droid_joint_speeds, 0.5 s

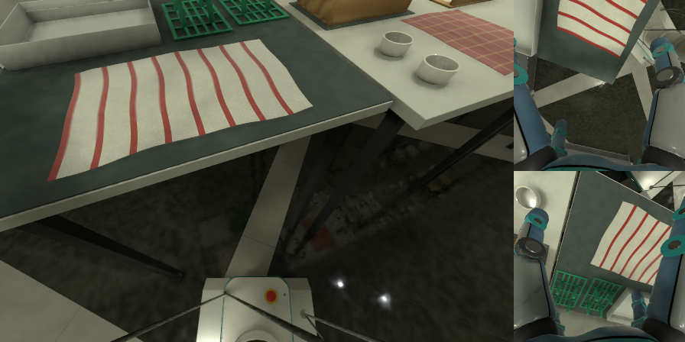R joints 85 32 -46 76 82 -115 -31, 512 -124 292, 0 0 -100, 0 100 0, 126, tips 0 -73 123, 94 0 110, 0 72 123, -94 0 110. L joints 87 68 -46 105 -70 115 -27, 400 275 371, 0 0 -100, 0 -100 0, 126, tips 0 73 123, 96 0 108, 0 -73 123, -96 0 108. Torso joints 495. Base. Head 0 56. Camera 148 0 226, 56 0 -83, 0 -100 0

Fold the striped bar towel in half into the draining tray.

[0.00, -0.01, -0.01, -0.03, -0.01, 0.01, -0.02, 0.00, 0.000, 0.000, 0.000, 0.000, 0.000, 0.000, 0.000, 0.000, 0.000, 0.000, 0.000, 0.000, 0.00, -0.01, -0.01, -0.02, -0.01, 0.00, -0.01, 0.00, 0.000, 0.000, 0.000, 0.000, 0.000, 0.000, 0.000, 0.000, 0.000, 0.000, 0.000, 0.000, 0.000, 0.069, -0.001, 0.011, 0.00, 0.00]
